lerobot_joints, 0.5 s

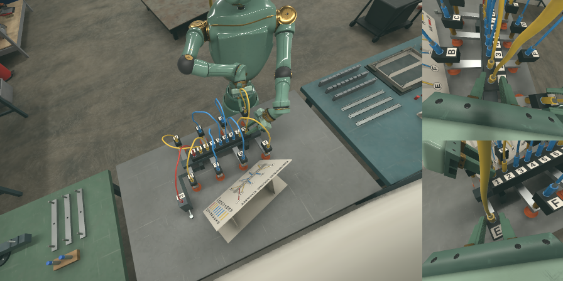R joints 106 16 -117 123 67 -96 145, 472 -29 145, 72 7 -69, 9 -100 -1, 30. L joints 62 -6 -16 55 86 -107 -26, 617 -30 154, 7 -73 -69, -100 -9 0, 30. Torso joints 346. Base. Camera 1184 -133 1087, -49 -9 -87, 5 99 -13
{"right_j1.pos": 106.2, "right_j2.pos": 15.8, "right_j3.pos": -116.9, "right_j4.pos": 123.0, "right_j5.pos": 67.3, "right_j6.pos": -95.6, "right_j7.pos": 144.8, "right_grip.pos": 27, "left_j1.pos": 62.5, "left_j2.pos": -6.3, "left_j3.pos": -15.5, "left_j4.pos": 54.6, "left_j5.pos": 86.2, "left_j6.pos": -107.0, "left_j7.pos": -26.4, "left_grip.pos": 27, "t1.pos": 346.4, "forward.pos": 0.0, "left.pos": 0.0, "turn_left.pos": 0.0}

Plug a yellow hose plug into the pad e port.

{"right_j1.pos": 109.6, "right_j2.pos": 14.8, "right_j3.pos": -116.9, "right_j4.pos": 125.8, "right_j5.pos": 71.5, "right_j6.pos": -97.7, "right_j7.pos": 147.8, "right_grip.pos": 27, "left_j1.pos": 62.0, "left_j2.pos": -4.4, "left_j3.pos": -14.3, "left_j4.pos": 59.7, "left_j5.pos": 90.0, "left_j6.pos": -112.8, "left_j7.pos": -21.4, "left_grip.pos": 27, "t1.pos": 345.8, "forward.pos": 0.0, "left.pos": 0.0, "turn_left.pos": 0.0}
